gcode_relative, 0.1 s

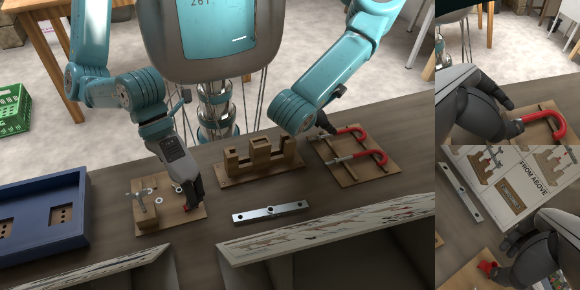R 495 -162 64, 0 0 -100, 96 29 0, 27, tips 15 26 125, 21 68 126, 4 68 125. L 389 198 49, 13 71 -69, 98 2 21, 10, tips 15 -29 125, 15 -64 125, 6 -44 75. Base. Camera 856 -161 565, -68 12 -72, 24 97 -6

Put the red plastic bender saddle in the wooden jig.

T1 G91 G1 X-0.2 Y-0.5 Z-2.6 A0.0 B0.0 C0.0 S26.4
T2 G91 G1 X0.0 Y0.0 Z0.0 A0.0 B0.0 C0.0 S10.3
